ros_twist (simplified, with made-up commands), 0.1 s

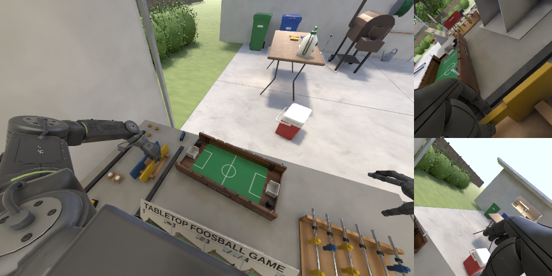R 429 -366 294, 38 14 -91, 86 31 41, 81, tips 13 -10 103, 18 89 104, 3 89 105, -11 90 102, -24 88 86. L 394 426 62, 0 0 -100, 0 100 0, 6, tips 13 -28 104, 20 -46 105, 5 -47 105, -8 -34 54, -18 -33 49. Base. Camera 126 29 681, 62 24 -75, 36 -93 0

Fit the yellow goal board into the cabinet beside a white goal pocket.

right_twist: {linear: {x: 0.000, y: 0.000, z: 0.000}, angular: {x: 0.00, y: 0.00, z: 0.00}}
right_gripper: {position: 0.081}
right_thumb: {thumb_x: 0.000, thumb_y: 0.000, thumb_z: 0.000}
right_index: {index_x: 0.000, index_y: 0.000, index_z: 0.000}
right_middle: {middle_x: 0.000, middle_y: 0.000, middle_z: 0.000}
right_ring: {ring_x: 0.000, ring_y: 0.000, ring_z: 0.000}
right_little: {little_x: 0.000, little_y: 0.000, little_z: 0.000}
left_twist: {linear: {x: 0.012, y: -0.017, z: 0.189}, angular: {x: 0.00, y: 0.00, z: 0.00}}
left_gripper: {position: 0.000}
left_thumb: {thumb_x: 0.000, thumb_y: 0.000, thumb_z: 0.000}
left_index: {index_x: 0.000, index_y: 0.000, index_z: 0.000}
left_middle: {middle_x: 0.000, middle_y: 0.000, middle_z: 0.000}
left_ring: {ring_x: 0.000, ring_y: 0.000, ring_z: -0.009}
left_little: {little_x: 0.000, little_y: 0.000, little_z: 0.000}
cmd_vel: {linear: {x: 0.000, y: 0.000}, angular: {z: 0.00}}
